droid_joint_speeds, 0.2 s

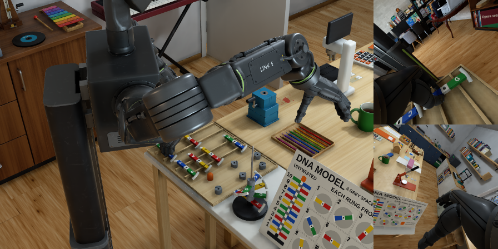R joints -7 126 25 120 102 -56 48, 461 -274 607, 0 0 -100, 100 0 0, 81, tips 13 -10 103, 18 89 104, 3 89 105, -11 90 102, -24 88 86. L joints 16 60 -72 79 87 -68 -141, 186 390 30, -5 9 -99, 89 47 0, 5, tips 13 -25 105, 14 -49 106, 5 -36 62, -8 -33 55, -18 -33 50. Torso joints 900. Base. Camera 28 -1148 1266, 12 80 -58, 98 -18 -4

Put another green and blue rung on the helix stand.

[0.00, 0.00, 0.00, 0.00, 0.00, 0.00, 0.00, 0.00, 0.000, 0.000, 0.000, 0.000, 0.000, 0.000, 0.000, 0.000, 0.000, 0.000, 0.000, 0.000, 0.000, 0.000, 0.000, -0.02, 0.31, 0.09, 0.44, 0.15, -0.02, 0.27, 1.00, 0.002, -0.035, -0.013, 0.007, 0.037, -0.016, 0.003, 0.000, -0.012, 0.000, 0.000, -0.012, -0.001, 0.000, -0.008, 0.000, 0.000, 0.000, 0.00]
